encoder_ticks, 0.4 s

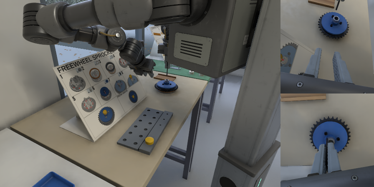R joints 102 19 -122 119 -60 -3 -115, 430 -152 1015, 0 0 -100, -85 -53 0, 5. L joints 79 35 -112 136 -24 -39 -91, 374 38 1030, 24 -66 -71, -94 -34 0, 24. Torso joints 871. Base. Camera -264 600 1358, 70 -56 -45, -63 -78 0
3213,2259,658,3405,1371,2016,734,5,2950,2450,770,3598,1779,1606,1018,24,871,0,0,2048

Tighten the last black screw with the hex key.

3218,2255,644,3395,1386,2021,433,0,2949,2450,770,3597,1779,1605,1018,24,872,0,0,2048
